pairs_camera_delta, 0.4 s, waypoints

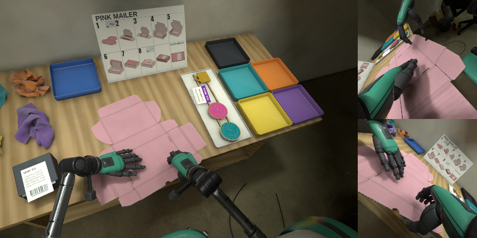R -11 196 835, -17 45 88, -49 -81 32, 59, tips 17 11 124, 21 85 125, 4 86 125, -12 86 122, -27 88 109. L -234 212 849, -8 50 86, -89 35 -29, 25, tips 55 -104 74, 39 -143 97, 0 -144 111, -17 -135 107, -40 -122 86. Base. Camera 1654, 13 -52 -84

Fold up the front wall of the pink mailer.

R: position x=+0 y=+0 z=+1 rotation rx=-0.1 ry=+0.1 rz=-0.1 grip=+3 thumb thumb_x=-2 thumb_y=-2 thumb_z=+0 index index_x=+0 index_y=-1 index_z=+0 middle middle_x=+0 middle_y=-1 middle_z=+0 ring ring_x=+0 ring_y=+0 ring_z=+0 | L: position x=+1 y=-4 z=-6 rotation rx=-0.2 ry=-0.3 rz=+0.1 grip=+1 thumb thumb_x=+0 thumb_y=+0 thumb_z=+1 index index_x=+0 index_y=+0 index_z=+0 middle middle_x=+3 middle_y=-4 middle_z=-4 ring ring_x=+1 ring_y=-1 ring_z=+0 little little_x=+0 little_y=+0 little_z=+0
